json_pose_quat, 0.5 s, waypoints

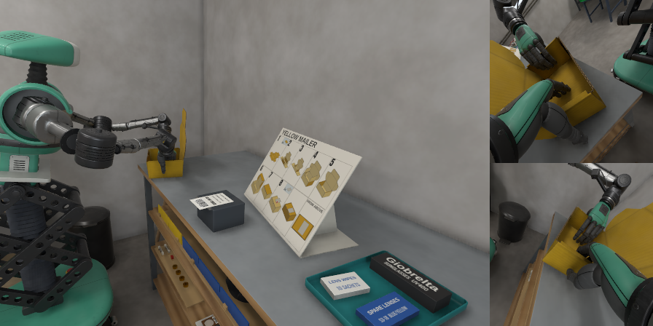R 482 -150 812, 4 13 -99, 31 94 14, 16, tips 16 49 120, 21 80 125, 4 81 125, -12 80 122, -27 79 109. L 547 50 798, 1 1 -100, 33 95 2, 96, tips 16 9 123, 21 -106 124, 4 -108 125, -13 -107 122, -28 -103 103. Base. Camera 114 -1310 1224, 54 79 -29, 83 -56 4
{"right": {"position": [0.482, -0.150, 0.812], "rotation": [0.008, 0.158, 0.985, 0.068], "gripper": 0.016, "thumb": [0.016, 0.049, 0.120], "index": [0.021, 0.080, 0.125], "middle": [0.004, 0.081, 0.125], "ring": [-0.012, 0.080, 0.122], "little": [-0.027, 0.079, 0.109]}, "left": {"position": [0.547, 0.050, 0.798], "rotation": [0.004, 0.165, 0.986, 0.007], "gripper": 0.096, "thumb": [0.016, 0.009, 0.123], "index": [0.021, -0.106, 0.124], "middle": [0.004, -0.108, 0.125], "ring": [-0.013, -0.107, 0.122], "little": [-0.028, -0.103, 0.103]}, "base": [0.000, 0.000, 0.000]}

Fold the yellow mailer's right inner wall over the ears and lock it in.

{"right": {"position": [0.483, -0.152, 0.811], "rotation": [0.007, 0.160, 0.985, 0.067], "gripper": 0.001, "thumb": [0.017, 0.060, 0.114], "index": [0.021, 0.066, 0.123], "middle": [0.004, 0.074, 0.123], "ring": [-0.012, 0.077, 0.121], "little": [-0.026, 0.077, 0.109]}, "left": {"position": [0.547, 0.052, 0.788], "rotation": [0.001, 0.164, 0.986, 0.025], "gripper": 0.085, "thumb": [0.016, 0.008, 0.123], "middle": [0.004, -0.095, 0.127], "little": [-0.028, -0.105, 0.102]}}
